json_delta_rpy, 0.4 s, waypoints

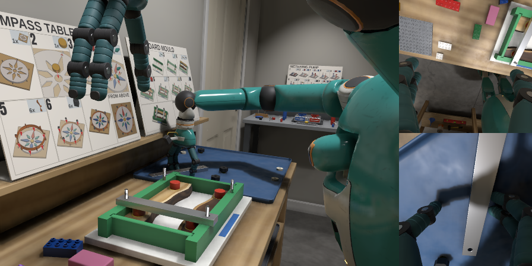R 552 -319 882, 0 0 -100, 84 -55 0, 69, tips 0 -44 146, 12 43 147, -12 42 147. L 470 337 1199, 0 0 -100, 0 -100 0, 126, tips 0 75 145, 12 -74 147, -12 -74 147. Base. Camera 298 702 1218, 19 -96 -19, -98 -20 5

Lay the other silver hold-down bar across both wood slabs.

{"right": {"position": {"x": 0.2, "y": -0.4, "z": -0.2}, "grip": 0.19, "thumb": {"thumb_x": 0.0, "thumb_y": 28.1, "thumb_z": -5.3}, "index": {"index_x": 0.0, "index_y": -23.1, "index_z": -3.4}, "middle": {"middle_x": 0.0, "middle_y": -21.1, "middle_z": -3.7}}, "left": {"position": {"x": -0.2, "y": -0.2, "z": 0.1}}, "base": {"forward": -0.1, "left": -0.2, "turn_left": 0.0}}
